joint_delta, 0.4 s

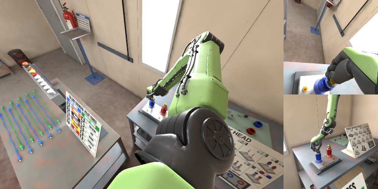R joints -63 103 104 -33 132, 365 -504 984, -2 2 -100, 84 -54 -3, 0, tips 14 52 119, 22 46 123, 6 57 124, -10 41 63. Torso joints 889. Base. Head -52 50. Camera 101 -62 1639, 39 -51 -77, -79 -61 0

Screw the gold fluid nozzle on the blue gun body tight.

R496506498503507543t501464505i503526502m500521501r500500502 B500500500
